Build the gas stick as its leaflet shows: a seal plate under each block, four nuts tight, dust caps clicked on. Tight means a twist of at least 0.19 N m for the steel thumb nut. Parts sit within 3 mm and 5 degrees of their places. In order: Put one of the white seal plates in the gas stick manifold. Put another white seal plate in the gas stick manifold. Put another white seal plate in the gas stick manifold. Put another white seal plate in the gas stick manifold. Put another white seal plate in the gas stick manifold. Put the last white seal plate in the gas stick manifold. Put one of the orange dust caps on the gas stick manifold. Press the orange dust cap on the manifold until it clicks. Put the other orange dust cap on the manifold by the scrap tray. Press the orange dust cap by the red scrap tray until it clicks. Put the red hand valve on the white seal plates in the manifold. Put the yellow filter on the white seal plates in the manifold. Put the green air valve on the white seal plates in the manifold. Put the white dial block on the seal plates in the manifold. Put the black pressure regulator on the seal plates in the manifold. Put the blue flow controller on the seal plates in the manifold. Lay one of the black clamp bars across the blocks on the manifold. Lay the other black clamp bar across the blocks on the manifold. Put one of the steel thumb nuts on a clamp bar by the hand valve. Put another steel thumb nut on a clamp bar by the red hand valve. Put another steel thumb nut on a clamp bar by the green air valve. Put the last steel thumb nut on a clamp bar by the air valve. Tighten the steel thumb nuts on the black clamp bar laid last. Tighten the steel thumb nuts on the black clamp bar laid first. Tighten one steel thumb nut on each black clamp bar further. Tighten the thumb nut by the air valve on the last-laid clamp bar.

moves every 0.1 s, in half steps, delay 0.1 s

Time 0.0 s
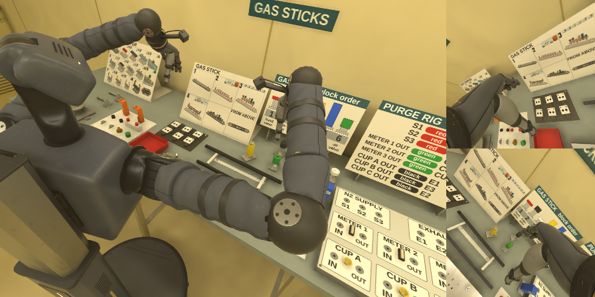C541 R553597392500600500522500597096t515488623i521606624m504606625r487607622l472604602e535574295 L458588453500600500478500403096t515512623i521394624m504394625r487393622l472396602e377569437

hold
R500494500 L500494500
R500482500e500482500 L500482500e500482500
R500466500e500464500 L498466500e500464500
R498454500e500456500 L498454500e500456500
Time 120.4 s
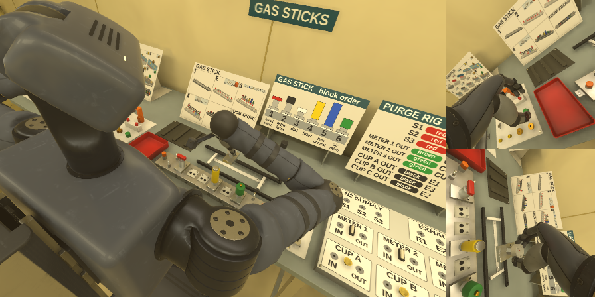C541 R512621390541590511475499597026t515526624i524566625m507566625r490543556l478542551e569601340 L413621435500600500452500412043t515482625i523424626m506425625r490460566l479461559e332581372

R416498490e456432563
R436522493e465450543
R456546495e475468527
R476572496e489482512
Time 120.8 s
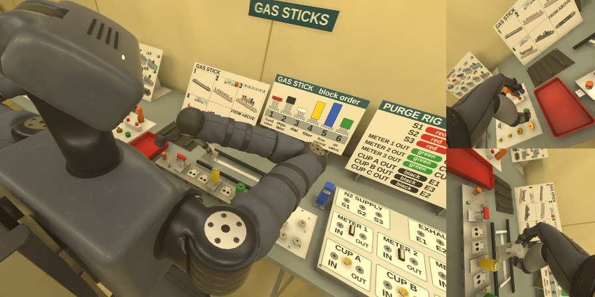C541 R497622388542590511476500597026t515526624i524566625m507566625r490543556l478542551e562591349 L413621435500600500452500412043t515482625i523424626m506425625r490460566l479461559e332581372

R492588498e496512501
R499584498e503536495
R500568498e501536494
R500542498
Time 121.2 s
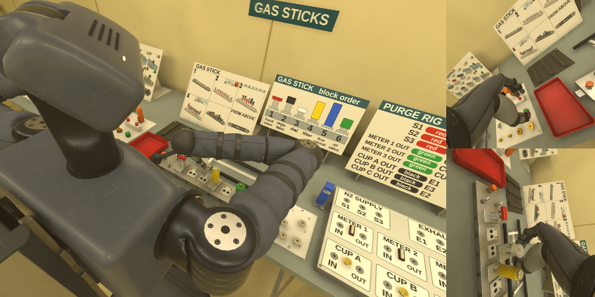C541 R494641388541590511476500597026t515526624i524566625m507566625r490543556l478542551e560595350 L413621435500600500452500412043t515482625i523424626m506425625r490460566l479461559e332581372

hold
R498500500
hold
hold
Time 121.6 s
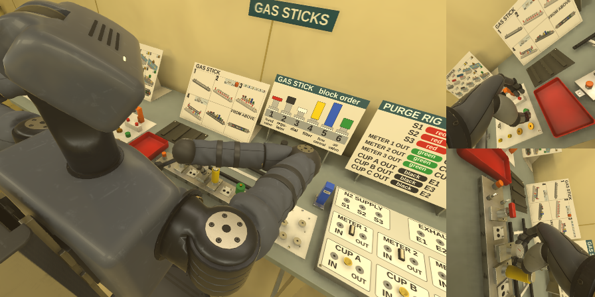C541 R493645388541590511476500597026t515526624i524566625m507566625r490543556l478542551e560596350 L413621435500600500452500412043t515482625i523424626m506425625r490460566l479461559e332581372

R500508498499500504500
R502516499497500505500
R502520499
R500518500
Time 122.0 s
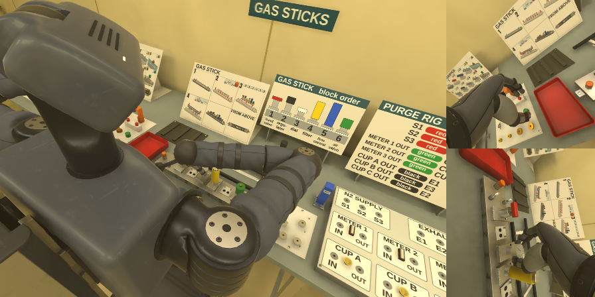C541 R494648388539592509476500597026t515526624i524566625m507566625r490543556l478542551e561598349 L413621435500600500452500412043t515482625i523424626m506425625r490460566l479461559e332581372

R500510500
R500502498
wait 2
Rt502521494i498489497m499491497
Rt501507498i499496499m500497499
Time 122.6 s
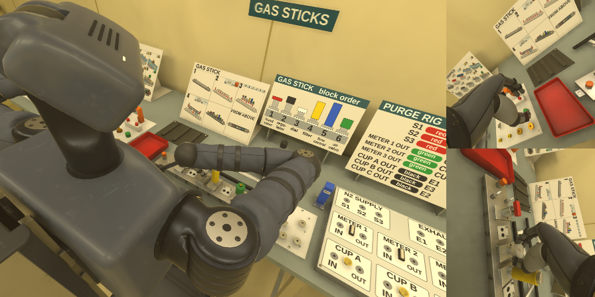C541 R493649387539592510476500597026t515525624i524567626m506566625r490543556l478542551e561599349 L413621434500600500452500412043t515482625i523424626m506425625r490460566l479461559e332581372

Rt500499500i500501500m500501500
Rt500498500i500502500m500502500
Rt500497500i500503500m500503500
R500502500t500496500i500504500m500504500
Rt500495500i500506500m500506500r500498504l501498502
Rt500497501r500499503l500499503
